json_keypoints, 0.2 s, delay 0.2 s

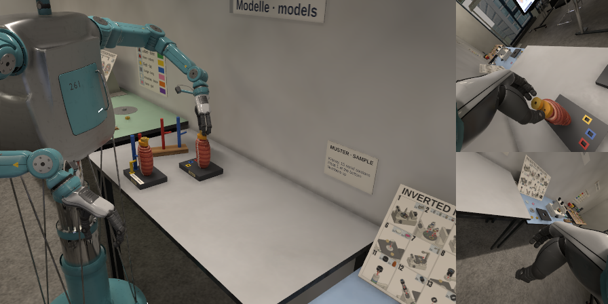R 367 -370 176, 1 0 -100, 100 0 1, 65, tips 15 7 125, 21 87 126, 4 87 125. L 394 344 194, 0 1 -100, -58 82 1, 38, tips 15 -21 125, 21 -73 125, 4 -73 125. Base. Camera 851 -1048 750, -22 89 -41, 97 25 0
{"right": {"points": [365.3, -370.3, 296.0, 324.2, -370.1, 175.4, 409.6, -369.9, 176.6], "thumb": [15.1, 6.7, 124.8], "index": [21.0, 87.2, 125.6], "middle": [4.2, 87.2, 125.3]}, "left": {"points": [393.7, 343.4, 314.4, 377.1, 367.7, 194.6, 410.3, 320.7, 194.3], "thumb": [15.2, -20.6, 124.9], "index": [21.1, -73.2, 125.5], "middle": [3.9, -73.0, 125.3]}, "base": [0.0, 0.0, 0.000]}

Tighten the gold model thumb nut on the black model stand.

{"right": {"points": [365.6, -370.2, 296.0, 324.4, -370.0, 175.5, 409.8, -369.8, 176.6], "thumb": [15.2, 7.3, 124.8], "index": [21.0, 86.5, 125.7], "middle": [4.1, 87.0, 125.3]}, "left": {"points": [393.6, 342.4, 310.9, 373.0, 362.7, 190.9, 414.3, 322.8, 190.8], "thumb": [15.1, -20.7, 124.9], "index": [21.1, -73.1, 125.5], "middle": [3.9, -73.3, 125.3]}}
